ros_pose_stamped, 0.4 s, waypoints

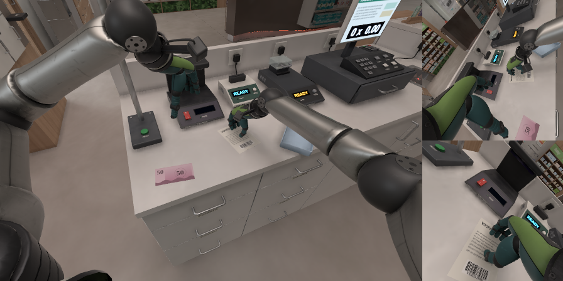R 663 165 947, 0 0 -100, 55 84 0, 38, tips 16 23 124, 21 75 125, 4 77 125, -12 76 122, -28 78 109. L 474 266 1174, 0 0 -100, -100 -3 0, 96, tips 15 12 123, 21 -106 124, 4 -106 125, -13 -107 122, -28 -104 102. Camera 123 33 1453, 63 29 -72, 41 -91 0
right_pose: {position: {x: 0.6626, y: 0.1649, z: 0.9466}, orientation: {x: 0.286, y: 0.958, z: 0.001, w: 0.001}}
right_gripper: {position: 0.0378}
right_thumb: {thumb_x: 0.0155, thumb_y: 0.0234, thumb_z: 0.1236}
right_index: {index_x: 0.0209, index_y: 0.0752, index_z: 0.1249}
right_middle: {middle_x: 0.0040, middle_y: 0.0772, middle_z: 0.1247}
right_ring: {ring_x: -0.0123, ring_y: 0.0758, ring_z: 0.1220}
right_little: {little_x: -0.0276, little_y: 0.0779, little_z: 0.1089}
left_pose: {position: {x: 0.4741, y: 0.2662, z: 1.1736}, orientation: {x: 0.718, y: -0.696, z: 0.000, w: 0.000}}
left_gripper: {position: 0.0960}
left_thumb: {thumb_x: 0.0150, thumb_y: 0.0120, thumb_z: 0.1231}
left_index: {index_x: 0.0211, index_y: -0.1056, index_z: 0.1242}
left_middle: {middle_x: 0.0040, middle_y: -0.1062, middle_z: 0.1253}
left_ring: {ring_x: -0.0126, ring_y: -0.1069, ring_z: 0.1215}
left_little: {little_x: -0.0282, little_y: -0.1043, little_z: 0.1022}

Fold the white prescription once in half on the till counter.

right_pose: {position: {x: 0.6625, y: 0.1651, z: 0.9475}, orientation: {x: 0.286, y: 0.958, z: 0.001, w: 0.001}}
right_gripper: {position: 0.0474}
right_thumb: {thumb_x: 0.0155, thumb_y: 0.0154, thumb_z: 0.1247}
right_index: {index_x: 0.0209, index_y: 0.0773, index_z: 0.1253}
right_middle: {middle_x: 0.0040, middle_y: 0.0783, middle_z: 0.1257}
right_ring: {ring_x: -0.0123, ring_y: 0.0780, ring_z: 0.1220}
right_little: {little_x: -0.0275, little_y: 0.0799, little_z: 0.1089}
left_pose: {position: {x: 0.4742, y: 0.2662, z: 1.1736}, orientation: {x: 0.718, y: -0.696, z: 0.000, w: 0.000}}
